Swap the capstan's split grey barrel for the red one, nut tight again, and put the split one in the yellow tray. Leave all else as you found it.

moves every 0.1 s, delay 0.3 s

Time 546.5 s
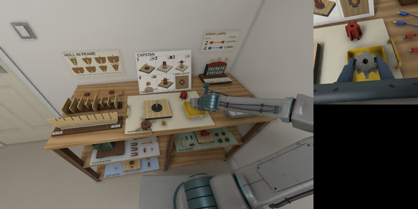C545 R560633387499569572600500502045e605553279

R500516499
R500512499
hold
R500502500
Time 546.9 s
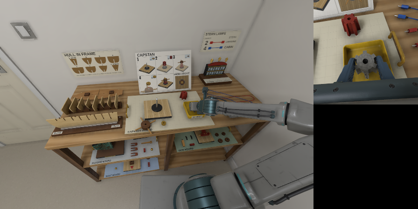C545 R560641386499569572600500501045e609559283

hold
hold
R500501500500500500522
hold
R500500500
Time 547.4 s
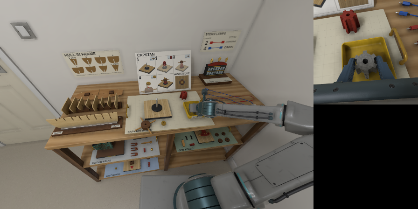C545 R560643386499569572600500501045e610561284

hold
R500498499
R500490496
R499480493500502500500e490483486
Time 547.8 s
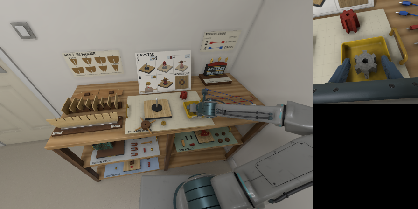C545 R560643386499569572600500501067e610561284

R495473496500505500500
R488472503500509500504
R479477517500513500500
R472484528500517500500
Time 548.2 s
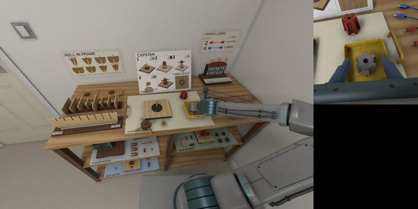C545 R560636384502569572600500498067e606555280

R469490538500519500500e464494561
R470493541501520499500e462501564
R479502539501519499500e467510560
R489511536501516500500e475516550
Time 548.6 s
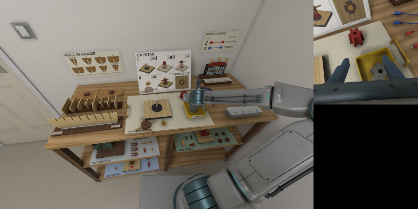C545 R550628394517569570597500476071e594548296

R499514527500511500500e486516535
R504512517500506500500e494513521
R504507508501503500500
hold
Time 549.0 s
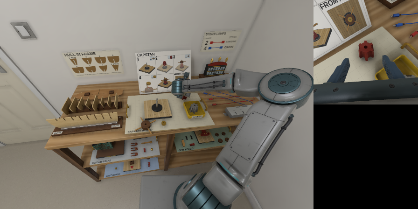C545 R544631409533569565589500455071e583554317

hold
hold
hold
R504506505499499500496
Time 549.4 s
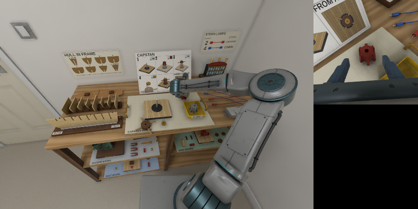C545 R545633411535568564588501452071e583555320

R508513511
R511519516500498500500
R510520517
R509517515e505517511
R506513512e504514509
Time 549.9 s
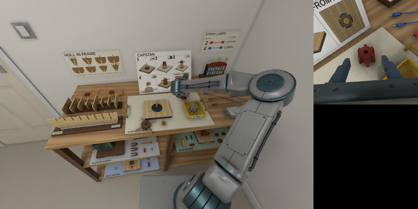C545 R547637414534569564588500453067e584559322

R503507507
R502503503
R501501501
hold
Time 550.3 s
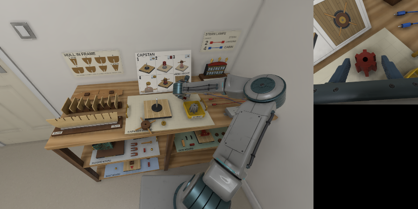C545 R550643420533569565589500454067e586564325

R500500500500500500463
hold
hold
hold
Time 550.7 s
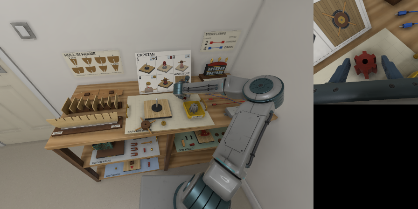C545 R551643420533568565589500454067e586564325

hold
hold
R499489500
R497476499500499500500
R492461495500496500500e498479482
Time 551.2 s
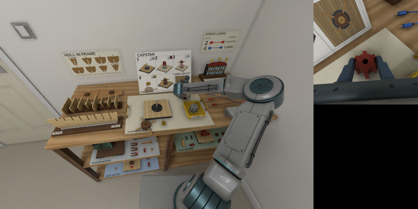C545 R551643420533568565589500454045e586564325

R485455491500492500500e499476477
R475456485500487500500e499475473
R465462479500482500500e499476472
R458471474500479500500e502481474
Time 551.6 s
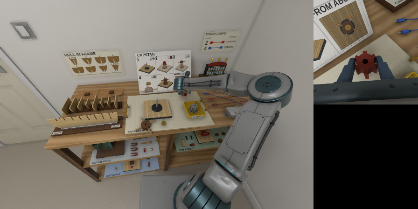C545 R547630418529569567591500459045e585557319

R455478472500477500500e504487478
R456485472500477500500e505492482
R460488475500479500500e506495486
R470491481500485500500e505498491
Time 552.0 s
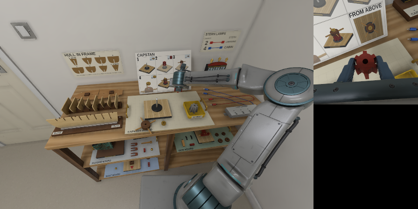C545 R531617409510568572599500486045e585549309

R480494488500490500500
R490498494500495501500
R496499498
hold
